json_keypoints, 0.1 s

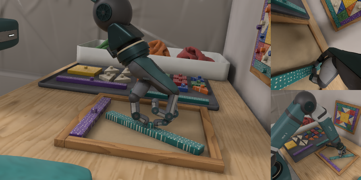R 589 -155 811, -5 -28 -96, 99 11 -8, 3, tips 18 32 107, 19 56 108, 7 44 67. Base. Camera 586 -661 1033, -7 96 -28, 99 10 9
{"arm": {"points": [594.6, -121.0, 926.1, 577.4, -155.8, 812.0, 599.8, -153.4, 810.1], "thumb": [17.9, 32.2, 106.8], "index": [18.9, 55.6, 108.5], "middle": [6.7, 44.0, 67.0]}, "base": [0.0, 0.0, 0.000]}

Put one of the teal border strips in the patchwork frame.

{"arm": {"points": [597.2, -133.7, 928.0, 580.3, -168.1, 813.8, 600.9, -166.3, 812.1], "thumb": [17.0, 32.4, 105.8], "index": [19.8, 52.0, 105.9], "middle": [6.7, 44.0, 68.0]}, "base": [-0.1, 0.0, 0.000]}
